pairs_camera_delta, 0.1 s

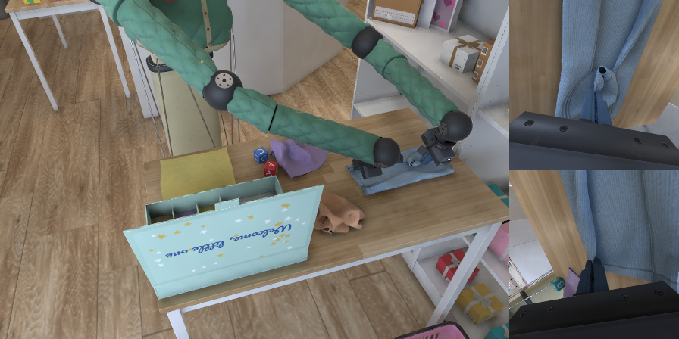R 347 -12 1358, -14 17 97, 24 96 -14, 3. L 574 -30 1347, -5 46 89, -27 -86 43, 2. Base. Camera 962, -4 -73 -68

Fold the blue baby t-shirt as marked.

R: position x=+0 y=+0 z=+0 rotation rx=+0.1 ry=+0.0 rz=+0.0 grip=-3 | L: position x=+0 y=+0 z=+0 rotation rx=+0.0 ry=-0.1 rz=+0.0 grip=-2 | base forward=+0 left=+0 turn_left=+0.0
